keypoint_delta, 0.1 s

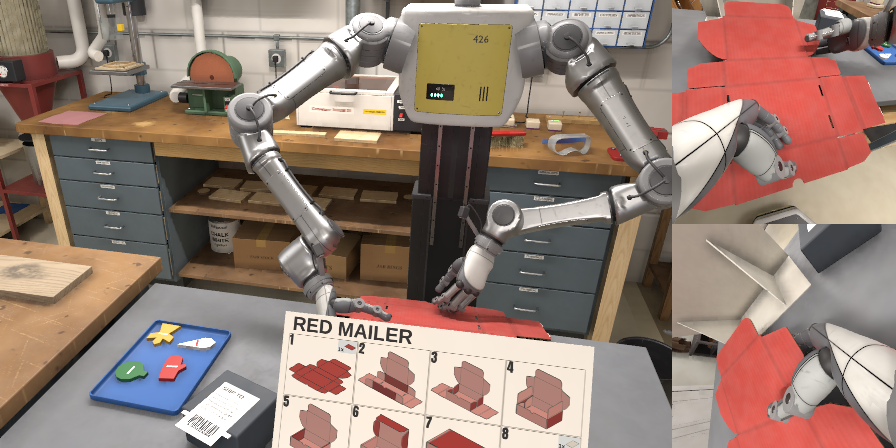R 76 662 871, 94 21 -28, -35 54 -77, 75, tips 11 5 134, 25 96 135, 7 97 135, -12 97 132. L 241 718 1106, -54 78 32, 16 -27 95, 27, tips 15 -29 134, 25 -72 135, 6 -73 135, -11 -73 131. Base. Camera 1568, 0 43 90, 100 1 0

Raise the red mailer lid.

R518501497498503496501499503t500500500i500500500m500500500r500500500 L502492498t500500500i500500500m500500500r500500500
